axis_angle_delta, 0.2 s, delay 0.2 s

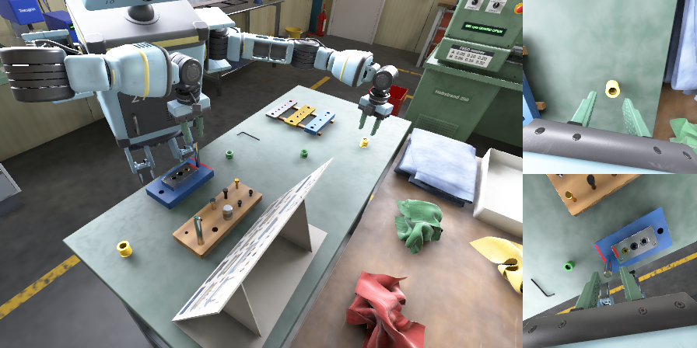R 316 17 164, 0 0 -100, 8 -100 0, 34. L 506 660 78, 0 0 -100, 100 8 0, 46. Base. Camera 1017 -244 660, -59 45 -67, 57 82 4

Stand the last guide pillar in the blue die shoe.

right position: 8.5 -3.8 0.8; rotation: -0.59 0.56 -0.58 0.1
left position: 0.0 0.0 0.0
